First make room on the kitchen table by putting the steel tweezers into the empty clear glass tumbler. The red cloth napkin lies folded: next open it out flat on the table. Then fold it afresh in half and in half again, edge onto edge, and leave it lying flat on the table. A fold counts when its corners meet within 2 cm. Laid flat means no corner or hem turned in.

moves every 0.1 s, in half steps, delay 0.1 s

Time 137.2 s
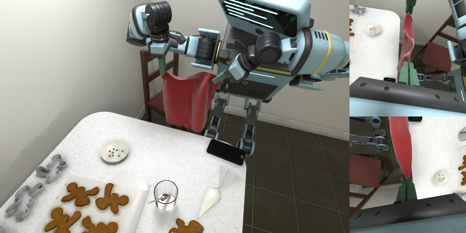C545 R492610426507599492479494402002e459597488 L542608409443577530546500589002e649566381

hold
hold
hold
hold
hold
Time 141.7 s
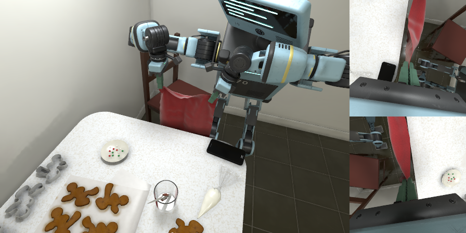C545 R489629428505600494474496404002e459605496 L543633410470595511535500594002e632575380

R496532489503502503500 L496530489
R493548481503502503500 L494546482502498501500
R491558474502500504500 L491554477
R487562463502500504500 L489560464500496503500
R482562453503500503500 L484560454
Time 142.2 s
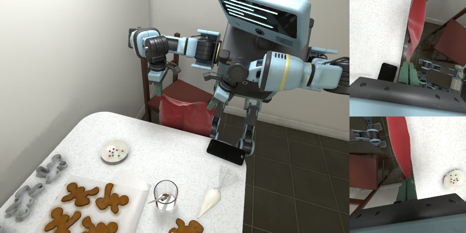C545 R487640423502600497473497404002e458607492 L541644406469594511534500594002e631582377

R480558443503500503500 L482554445500498503500
R480552438503500503500 L481548439502498504500
R478546434 L481542433502496507500
R478542431500500503500 L479538432502496507500
R478538428 L478534431502496507500
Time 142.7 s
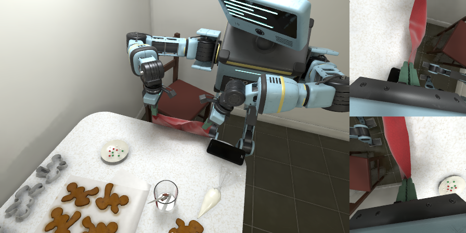C545 R482655407500600500473500404002e458608478 L536657390465593512531500595002e631594373

R476536427 L478530431501496508500
R476532424 L479526429501496508500e494536495
R476530424 L478526428502496510500e494534498
R476528424 L476526427504494511500
R474528423 L476524427504494511500
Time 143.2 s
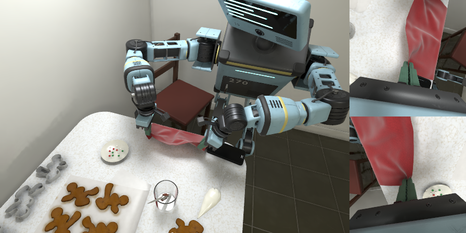C545 R475664386500600500473500404002e462609460 L530665371457590512528500596002e629605372

R474528423497502503500 L478526428502494513500
R474526420496502502500 L476524427502494513500
R476524421496502502500 L476522427502492513500
R474522423493504502500e536508431 L476522427503492515500
R478520431e538506438 L480520435501492514500
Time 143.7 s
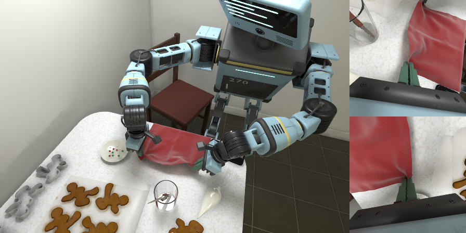C545 R469672365499600499472499404002e471613441 L524672351447584512522500597002e623618375

R480514441496502502500 L483516443501494511500
R485512456496502502500 L484510457501494508500
R491508468 L489510472502496507500
R496502483 L496506486
R500500494
